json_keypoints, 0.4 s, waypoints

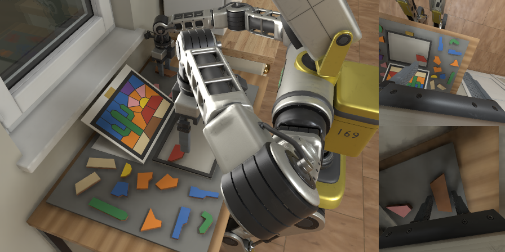R 577 -308 31, 0 0 -100, -11 -99 0, 46. L 269 211 330, 0 0 -100, 0 100 0, 110. Base. Camera 132 637 839, 22 -63 -75, -94 -33 0
{"right": {"points": [576.4, -308.3, 151.0, 580.2, -275.5, 31.0, 573.1, -341.4, 31.0]}, "left": {"points": [268.7, 210.7, 450.1, 268.7, 275.6, 330.1, 268.7, 145.6, 330.1]}, "base": [0.0, 0.0, 0.000]}

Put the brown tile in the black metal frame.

{"right": {"points": [576.4, -308.4, 150.2, 580.2, -277.0, 30.2, 573.4, -339.9, 30.2]}, "base": [-0.1, 0.0, 0.000]}
